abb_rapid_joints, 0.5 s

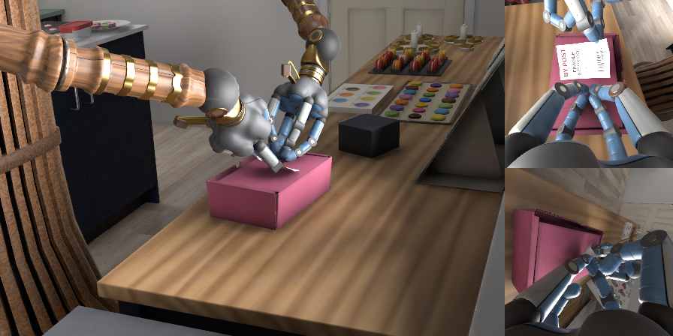R joints 49 75 -111 97 127 -44 -37, 622 -32 948, -13 79 -60, 59 55 60, 0, tips 0 -6 181, 34 0 132, -1 4 175, -34 0 133. L joints 45 81 -118 91 132 -42 53, 649 69 901, -12 -70 -70, -78 -38 50, 9, tips 0 14 179, 14 0 179, 0 -14 179, -14 0 179. Torso joints 414. Base. Camera 1202 -1338 1411, -38 86 -34, 92 39 -5
T_ROB_R: MoveAbsJ [49.5,75.1,-111.0,96.7,127.5,-44.4,-36.7], vmax, fine, tool0;
T_ROB_R: g_MoveTo 0.0;
T_ROB_R: Set_thumb [0.0,-5.9,181.5];
T_ROB_R: Set_index [34.4,0.3,132.3];
T_ROB_R: Set_middle [-0.8,4.4,174.8];
T_ROB_R: Set_ring [-34.0,0.0,132.5];
T_ROB_L: MoveAbsJ [44.6,80.8,-117.9,90.7,131.5,-42.1,52.7], vmax, fine, tool0;
T_ROB_L: g_MoveTo 8.8;
T_ROB_L: Set_thumb [0.0,14.2,179.2];
T_ROB_L: Set_index [13.9,0.3,178.8];
T_ROB_L: Set_middle [0.1,-14.2,179.0];
T_ROB_L: Set_ring [-13.7,0.2,178.6];
Set_torso [413.5];
Set_base [0.0,0.0,0.0];

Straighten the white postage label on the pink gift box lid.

T_ROB_R: MoveAbsJ [50.3,75.5,-111.8,98.8,125.5,-41.8,-35.9], vmax, fine, tool0;
T_ROB_R: g_MoveTo 0.6;
T_ROB_R: Set_thumb [0.0,0.3,178.7];
T_ROB_R: Set_index [34.5,0.3,132.2];
T_ROB_R: Set_middle [0.2,-4.6,169.0];
T_ROB_R: Set_ring [-33.5,-0.4,132.7];
T_ROB_L: MoveAbsJ [44.6,80.7,-117.9,90.6,131.5,-42.2,52.6], vmax, fine, tool0;
T_ROB_L: g_MoveTo 13.2;
T_ROB_L: Set_thumb [0.0,14.0,179.2];
T_ROB_L: Set_index [14.1,0.2,179.2];
T_ROB_L: Set_middle [-1.1,-18.4,181.1];
T_ROB_L: Set_ring [-14.3,-0.5,179.3];
Set_base [-0.2,0.0,0.0];
